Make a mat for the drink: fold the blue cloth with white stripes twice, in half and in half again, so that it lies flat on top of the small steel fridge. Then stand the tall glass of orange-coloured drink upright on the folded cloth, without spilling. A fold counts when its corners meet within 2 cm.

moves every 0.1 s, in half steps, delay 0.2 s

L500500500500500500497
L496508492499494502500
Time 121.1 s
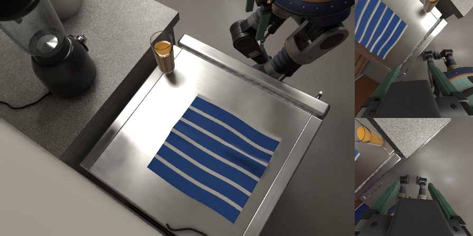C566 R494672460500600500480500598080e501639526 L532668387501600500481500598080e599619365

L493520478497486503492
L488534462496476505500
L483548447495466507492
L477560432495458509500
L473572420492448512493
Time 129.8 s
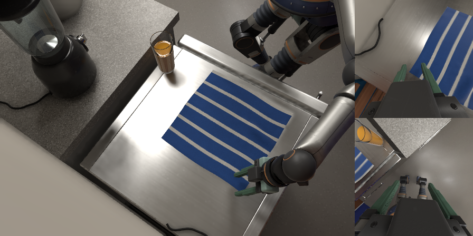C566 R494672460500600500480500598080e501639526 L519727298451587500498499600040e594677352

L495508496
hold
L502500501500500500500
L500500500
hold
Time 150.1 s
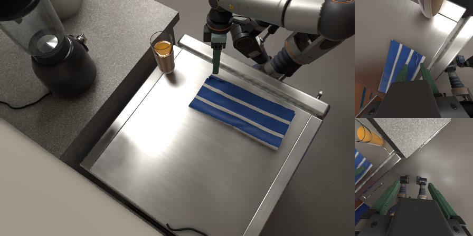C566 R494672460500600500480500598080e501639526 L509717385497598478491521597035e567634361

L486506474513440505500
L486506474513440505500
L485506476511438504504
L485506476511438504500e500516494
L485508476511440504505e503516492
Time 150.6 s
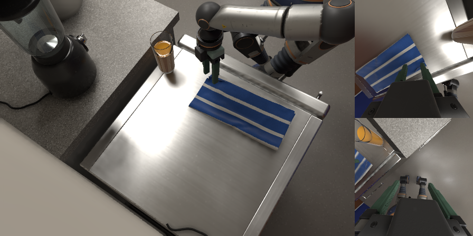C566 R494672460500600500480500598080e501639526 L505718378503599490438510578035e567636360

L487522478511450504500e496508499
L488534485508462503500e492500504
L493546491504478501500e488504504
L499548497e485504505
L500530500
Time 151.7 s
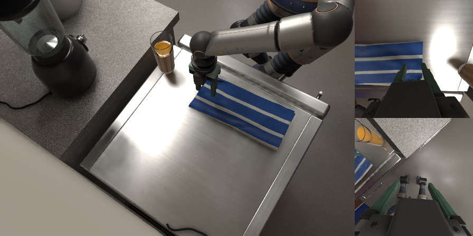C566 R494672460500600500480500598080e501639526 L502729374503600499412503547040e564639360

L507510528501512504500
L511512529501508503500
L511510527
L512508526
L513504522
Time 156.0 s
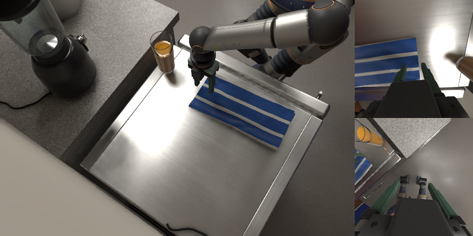C566 R494672460500600500480500598080e501639526 L501730377502600498416502554040e562638361

L497508497
L497508497500498500500
L499510497
L499510497
L500510500
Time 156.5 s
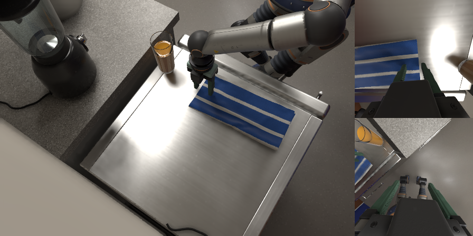C566 R494672460500600500480500598080e501639526 L500733376503600499415503552040e560640362

L500512500e494494506
L500512500e490490509
L500500500e500500500
hold
hold
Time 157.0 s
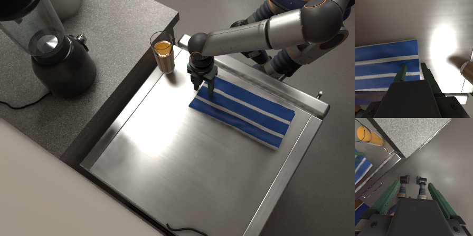C566 R494672460500600500480500598080e501639526 L500734376503600498415503552040e559639363

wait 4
L500502500
L500506500
L500508500
L500508500500500500460
hold
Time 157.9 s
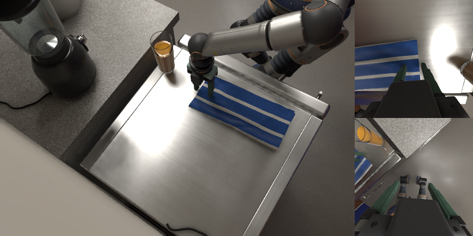C566 R494672460500600500480500598080e501639526 L500735376503600498415503552041e559639362

L500510500
hold
L500510500
L500508500
hold
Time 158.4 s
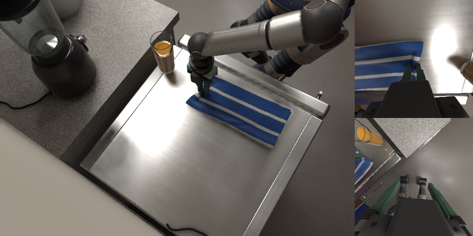C566 R494672460500600500480500598080e501639526 L500734376502600498415503552005e559639363

L503510497
hold
hold
L508496494504500506500
L517488489509500512500
L522478487509500516500
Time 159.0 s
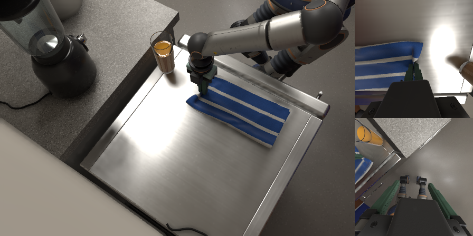C566 R494672460500600500480500598080e501639526 L500734376501600500415501552003e561640361

L521472488511500517500
L517474489509500516500
L513480492509500512500
L508488496504500506500
L503496499501500503500
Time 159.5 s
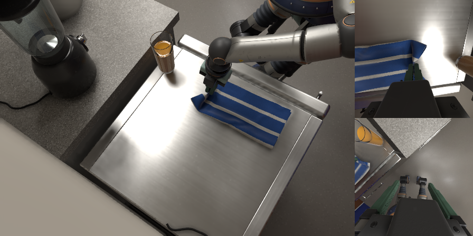C566 R494672460500600500480500598080e501639526 L505728373486599508416484551003e579643354

hold
L500500500
L503498499502500501500
L510488495506500508500
L519476488509498516500
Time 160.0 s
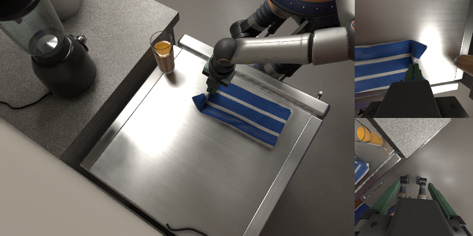C566 R494672460500600500480500598080e501639526 L506727373485598509416483551003e581644354

L529464483515498522500
L532458482518500528500
L534458482518502528500
L536456481518500528500
L538456477518500528500e557616537
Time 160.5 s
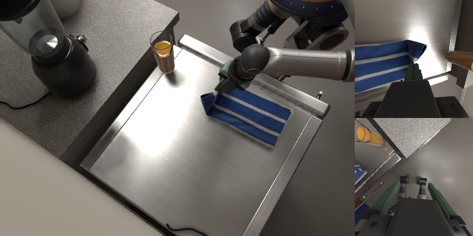C566 R494672460500600500480500598080e501639526 L513717369464591522422458547003e605669352

L540460476518500528500e549590541
L540472476518500528500
L537484479518500528500
L533492480517500525500
L525496483512500519500
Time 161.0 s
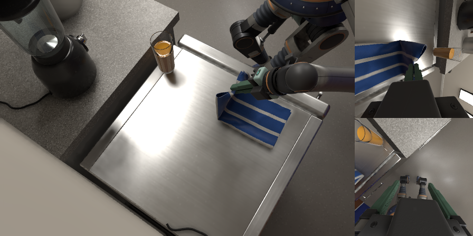C566 R494672460500600500480500598080e501639526 L523708363442573535437432538003e618695364

L513498492507500511500
L505500498
hold
hold
hold
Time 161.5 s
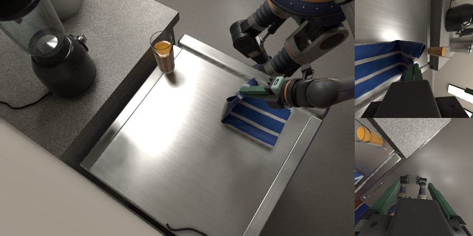C566 R494672460500600500480500598080e501639526 L526708361435566539444424533003e621701368

hold
hold
hold
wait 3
L519502488505502510500
L538508475508502518500
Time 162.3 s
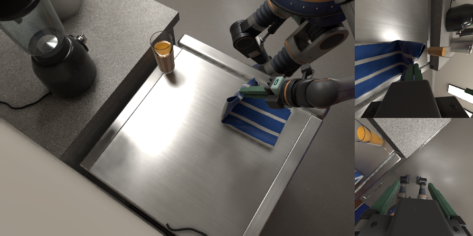C566 R494672460500600500480500598080e501639526 L526708361436566539443425533003e620701368

L549516471512500519500
L549522471512500519500
L544526473511502517500
L535526479508502513500
L521516488504500508500
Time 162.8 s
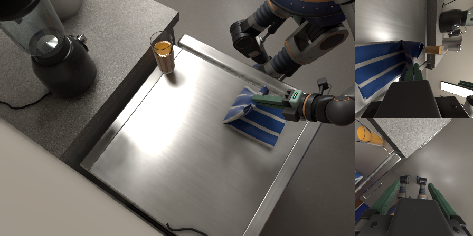C566 R494672460500600500480500598080e501639526 L537711354427551544456414527003e624709377

L508506496
hold
hold
hold
hold
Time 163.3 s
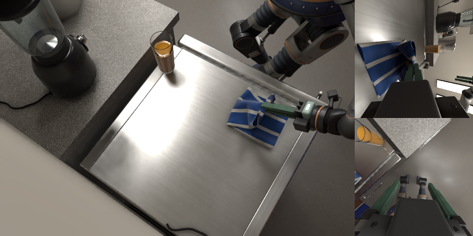C566 R494672460500600500480500598080e501639526 L541714352424547546460412525003e625710379

hold
hold
hold
L512492491
L522488485501500498500
L528496482
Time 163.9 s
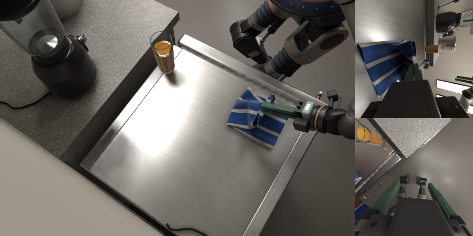C566 R494672460500600500480500598080e501639526 L542713351424547546460412525003e625710379

L524504485
L514504490
L506502496
hold
L500500500
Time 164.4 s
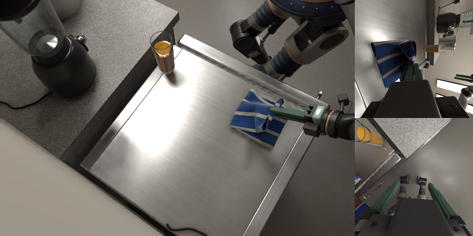C566 R494672460500600500480500598080e501639526 L547713348425547546459412524003e626709378

hold
hold
L508514496
L515528493
L519536490
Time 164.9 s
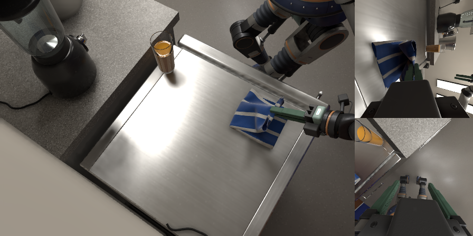C566 R494672460500600500480500598080e501639526 L547714348425548546459412525003e626709378

L517538489
L515540493
L513540494
L508538494
L506530496
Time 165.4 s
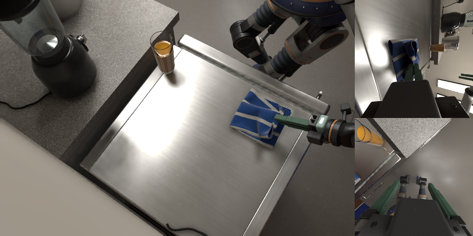C566 R494672460500600500480500598080e501639526 L552725345425547546460412524003e627711381

L503518497
hold
L500500500
hold
L500498500502498501500
L497490501510494497500
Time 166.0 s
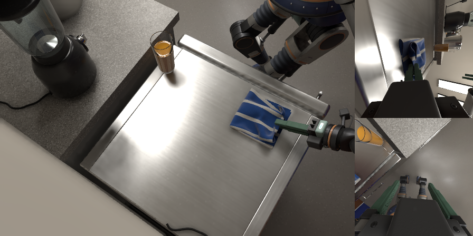C566 R494672460500600500480500598080e501639526 L552729344425548546459412525003e626711381

L497482503518488492500
L495476502524486487500
L495474502527484484500
L494476504527484484500
L495478507527482484500
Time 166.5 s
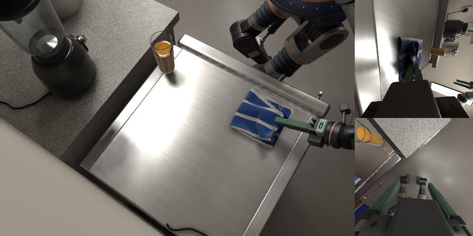C566 R494672460500600500480500598080e501639526 L551724345424547546450414505003e627710381

L495480507527484484500
L495482509527484484500
L494484511527484484500e515488501
L497486514527482484500
L500492519527484484500
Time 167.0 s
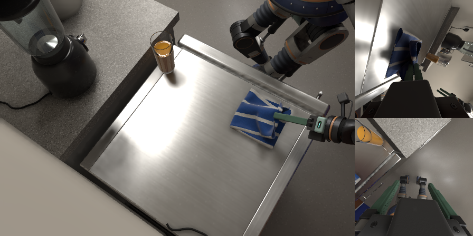C566 R494672460500600500480500598080e501639526 L550719347424547545439424476003e630708380

L502498524527484484500
L506506530524486485500
L507510528519488488500
L504508518511492493500
L502504507505498498500
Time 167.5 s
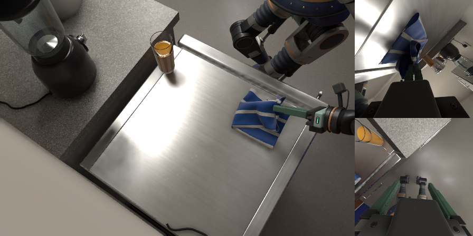C566 R494672460500600500480500598080e501639526 L551719354424547545435441452003e634708385

hold
L500500500500500500500
hold
hold
L504510501
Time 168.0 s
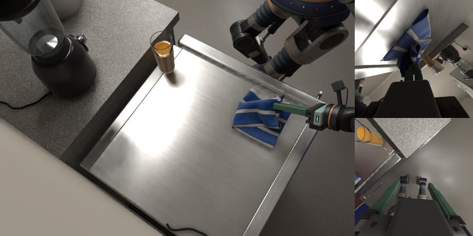C566 R494672460500600500480500598080e501639526 L551719355424547545435443450003e635708386

L507520505498502499500
L509526503497502501500
L508524501495502502500
L504516501
hold
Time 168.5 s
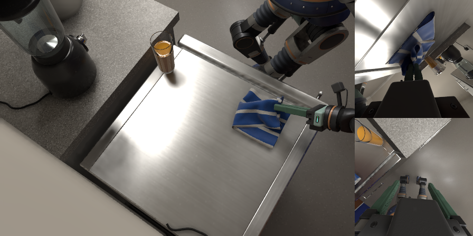C566 R494672460500600500480500598080e501639526 L553724355424547545435441452003e635709388

L500500500
hold
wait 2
L499498496492506506500
L499496491483512511500
L498496489478516513500
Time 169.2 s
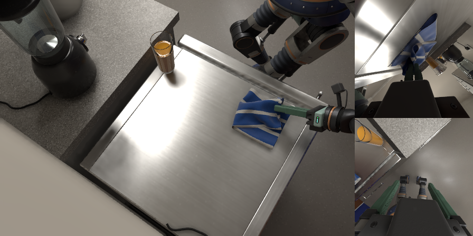C566 R494672460500600500480500598080e501639526 L553725355424547545435439455003e635710388

L498496489476516515500
L500496489473516516500
L500496489473516516500
L498498487476516515500
L498498487476516515500
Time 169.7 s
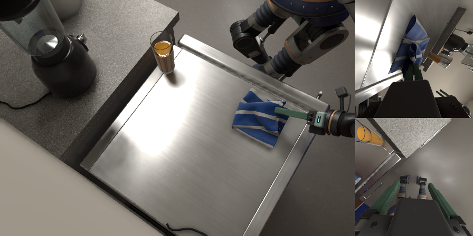C566 R494672460500600500480500598080e501639526 L552723352424547546440423480003e632710385

L498498489473516516500
L498500489473516516500
L498500487473516516500
L498500487473516516500
L498502487475516517500
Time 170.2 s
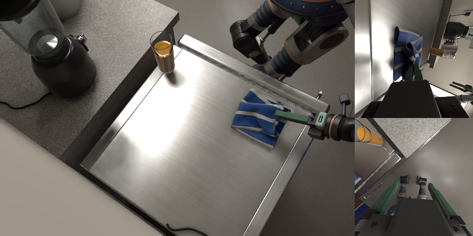C566 R494672460500600500480500598080e501639526 L552723349425547546451413509003e629711383

L498502487475516517500
L498504487474516514500
L500508489474516514500
L500510489473516516500
L500510489476514515500
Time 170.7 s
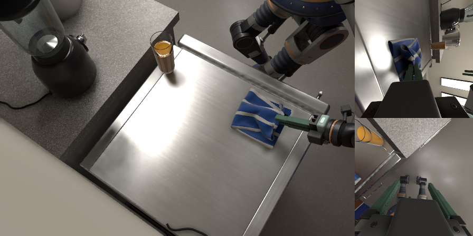C566 R494672460500600500480500598080e501639526 L552724345425548546467413536003e626711381

L501516490487508508500
L504522495
L503514497
L503506499
L500500500
